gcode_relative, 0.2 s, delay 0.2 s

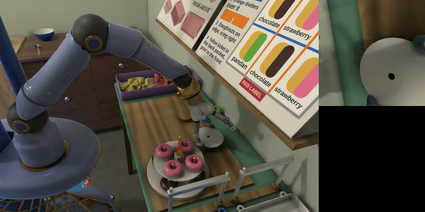R 662 126 56, 54 -22 -81, -75 30 -59, 130, tips 0 -82 147, 58 33 146, -61 35 146. Base. Camera 515 -483 619, -8 80 -59, 99 10 0

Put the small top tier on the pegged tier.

G91 G1 X-7.1 Y-10.1 Z26.1 A0.0 B-0.3 C0.0 S114.8
